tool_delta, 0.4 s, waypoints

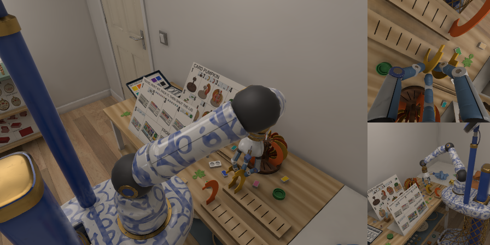R 178 708 622, -22 96 -15, -59 -1 80, 19, tips 0 -17 146, 15 8 146, -15 9 146. Base. Camera 821, -4 60 80, 100 6 0

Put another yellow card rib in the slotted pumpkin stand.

R499499503500500500496t500504500i496498500m503498500 B500500500
